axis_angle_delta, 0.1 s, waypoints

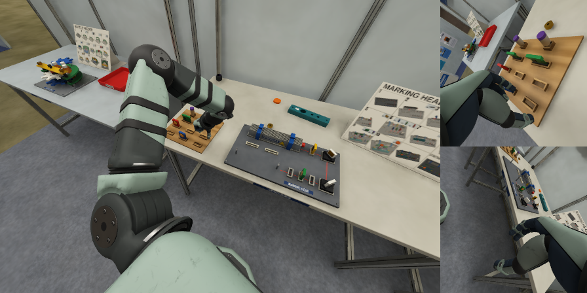R 322 -485 182, 0 0 -100, 57 82 0, 51, tips 12 8 104, 20 71 105, 5 71 105, -8 34 56. L 454 437 106, 0 0 -100, -12 -99 0, 35, tips 13 -7 104, 12 -71 105, 5 -37 62, -8 -33 55. Base. Head 40 52. Camera 112 48 654, 47 40 -78, 64 -76 0

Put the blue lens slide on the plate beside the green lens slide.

right position: 0.0 0.0 0.0; rotation: -0.96 0.27 -0.01 0.1; gripper: 5.0; thumb: 0.0 -0.1 0.0; index: 0.0 0.0 0.0; middle: 0.0 0.0 0.0; ring: 0.0 0.0 0.0
left position: -1.7 5.9 -0.1; rotation: 0.06 -0.01 1.00 8.7; gripper: 3.5; thumb: 0.0 0.0 0.0; index: 0.0 0.0 0.0; middle: 0.0 0.0 0.0; ring: 0.0 0.0 0.0
base: 0.0 0.0 0.0
head: -0.3 0.0
